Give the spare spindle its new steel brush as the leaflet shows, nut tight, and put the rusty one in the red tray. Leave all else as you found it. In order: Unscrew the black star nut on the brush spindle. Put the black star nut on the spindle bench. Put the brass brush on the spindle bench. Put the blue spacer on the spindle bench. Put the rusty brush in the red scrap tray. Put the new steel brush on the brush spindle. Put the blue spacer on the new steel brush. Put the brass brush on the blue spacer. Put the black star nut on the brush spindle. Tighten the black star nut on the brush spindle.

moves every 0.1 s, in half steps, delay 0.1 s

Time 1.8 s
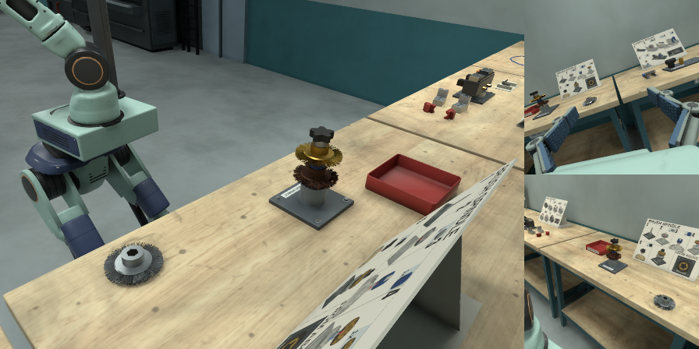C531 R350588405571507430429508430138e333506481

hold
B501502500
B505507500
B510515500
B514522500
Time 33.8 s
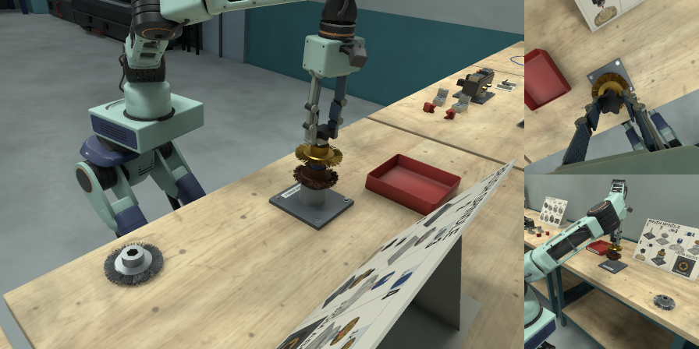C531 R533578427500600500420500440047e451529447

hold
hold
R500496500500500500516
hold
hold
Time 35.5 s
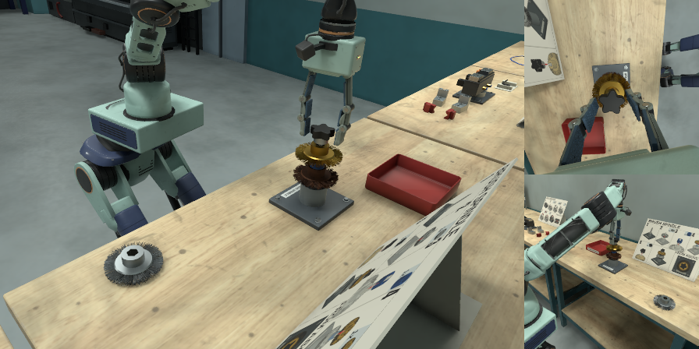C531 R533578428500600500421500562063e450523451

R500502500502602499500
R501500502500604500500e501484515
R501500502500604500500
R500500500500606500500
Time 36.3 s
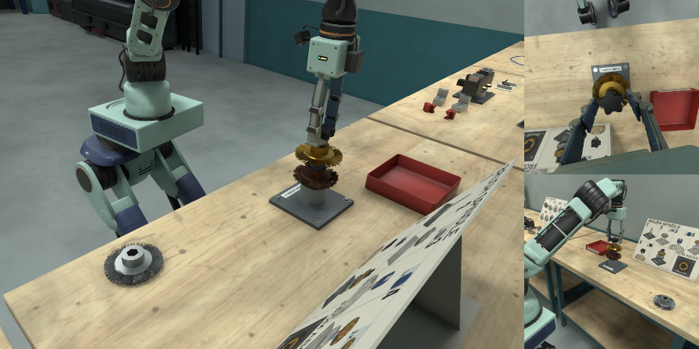C531 R533578428499600500564501577063e451516457

R500500500499604498500
R500502500502602499500
R501500502502604499500e505488515
R500500500500602500500
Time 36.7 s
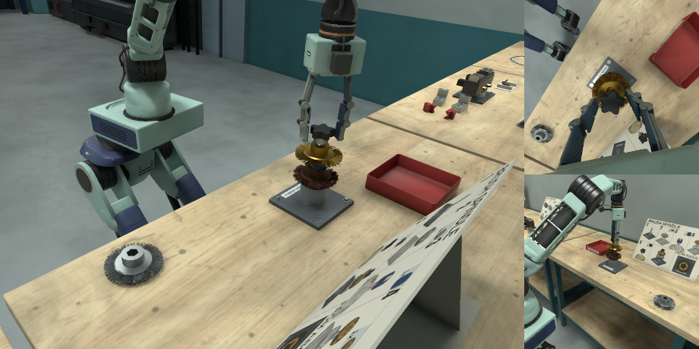C531 R534578428500600500600500508063e453513462

R499500498500604500500
R501498502499604498500e504486518
R500500500500604500500
R500500500500604500500
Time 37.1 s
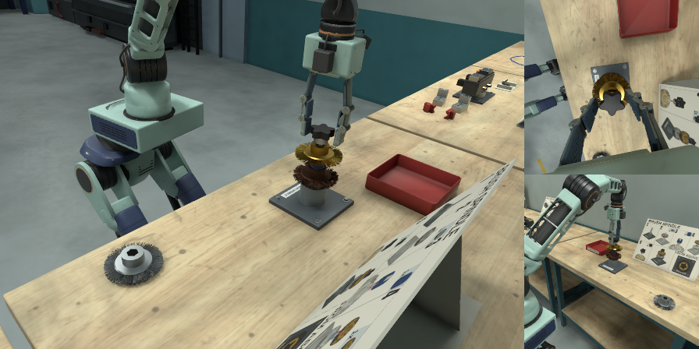C531 R533578428500600500575500433063e454510465

R501500502500602500500
R501500502500602500500e505492513
R500500500500602500500
R500502500500584500460
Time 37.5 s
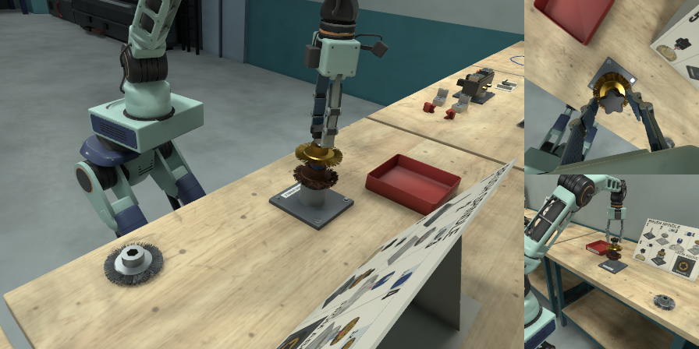C531 R534578428500600500515500401063e456508469

R500500500500544500460
R500500500500518500460
R499500498500506500460
R500500500500500500490
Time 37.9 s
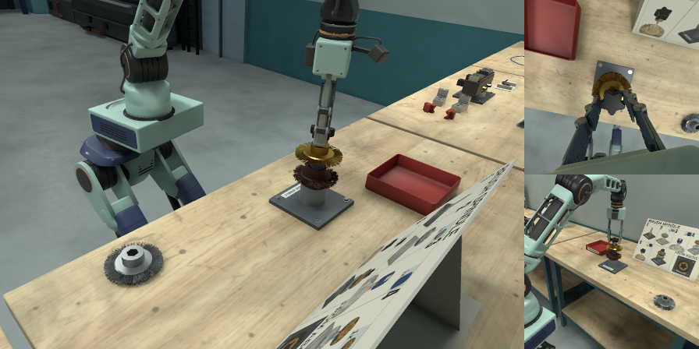C531 R534578428500600500473500404048e457507471

R500500500500498500490
R500500500500500500490
hold
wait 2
R498500501500454500500
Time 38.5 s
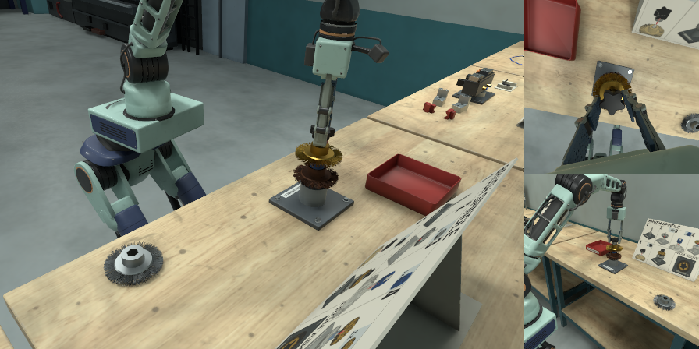C531 R534578428500600500473500404047e457507471

R498500501500410500500e488506483
R498500501500396500500
R498500501500394500500
R498500501500394500500e490510482
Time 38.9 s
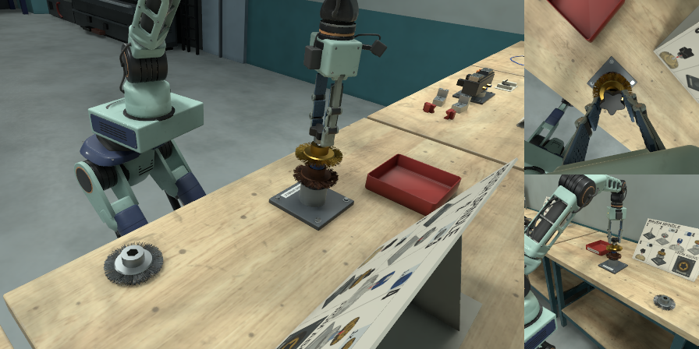C531 R533578428500600500536500407047e456508469

R497500499500394500500
R499500498500396500500
R499500498500396500500e489512481
R499500498500394500500
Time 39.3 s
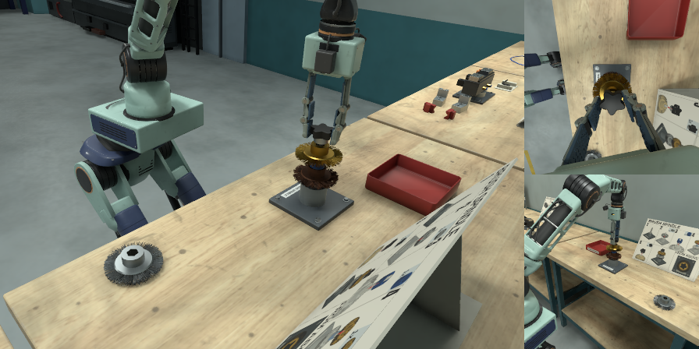C531 R533578428500600500588500452047e454510465

R499500498500394500500e491514480
R499500498500394500500
R501500497500394500500e493518481
R501500497500396500500
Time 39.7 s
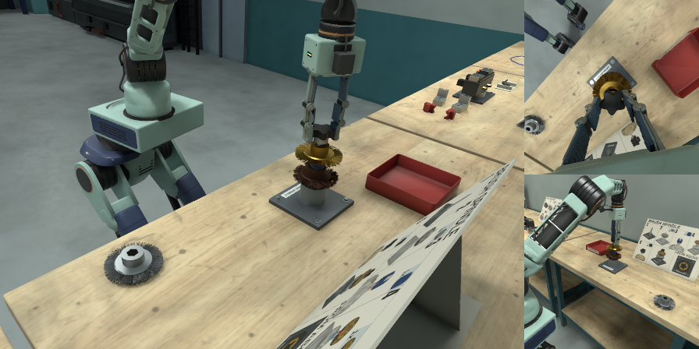C531 R533578428500600500595500531047e452513461

R502498499500394500500
R502498499499396498500e493516481
R502498499499394498500
R502498499500396500500
